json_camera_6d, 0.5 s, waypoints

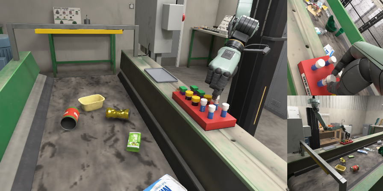R 266 -7 759, -18 87 46, -61 27 -75, 9, tips 19 36 149, 21 74 151, 8 54 76, -14 51 67. Base. Camera 590, 5 -91 -41
{"arm": {"position": [0.266, -0.007, 0.759], "rotation": [0.772, 0.418, -0.480, -0.609, 0.270, -0.745], "gripper": 0.009, "thumb": [0.019, 0.036, 0.149], "index": [0.021, 0.074, 0.151], "middle": [0.008, 0.054, 0.076], "ring": [-0.014, 0.051, 0.067]}, "base": [0.000, 0.000, 0.000]}

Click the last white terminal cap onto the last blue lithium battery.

{"arm": {"position": [0.267, -0.006, 0.762], "rotation": [0.772, 0.417, -0.480, -0.609, 0.269, -0.746], "gripper": 0.000, "thumb": [0.020, 0.044, 0.147], "index": [0.022, 0.065, 0.148], "middle": [0.008, 0.053, 0.076], "ring": [-0.014, 0.051, 0.068]}, "base": [0.000, 0.000, 0.000]}
